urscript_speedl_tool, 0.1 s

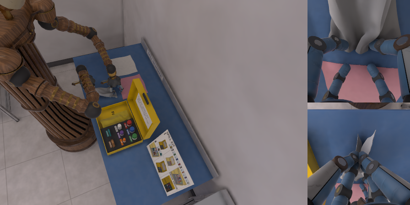R -406 1446 927, 7 100 4, 36 -6 93, 6, tips 0 -10 183, 9 1 183, 0 15 181, -11 0 184. L -195 1548 1005, 10 99 -10, -91 13 39, 63, tips 0 42 178, 41 0 179, 0 -41 179, -41 0 179. Base. Camera 2392, 10 86 49, 99 -11 0

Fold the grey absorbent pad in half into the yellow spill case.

speedl(in_tool([0.000, 0.000, 0.000, 0.00, 0.00, 0.00]), a=5) # right
rq_move(255) # right
set_thumb([0.000, 0.000, 0.000]) # right
set_index([0.000, 0.000, 0.000]) # right
set_middle([0.000, 0.000, 0.000]) # right
set_ring([0.000, 0.000, 0.000]) # right
speedl(in_tool([-0.003, 0.006, 0.001, 0.00, 0.00, 0.00]), a=5) # left
rq_move(181) # left
set_thumb([0.000, -0.013, -0.001]) # left
set_index([0.000, 0.000, 0.000]) # left
set_middle([0.000, 0.000, 0.000]) # left
set_ring([0.000, 0.000, 0.000]) # left
set_base([0.000, 0.000, 0.00])
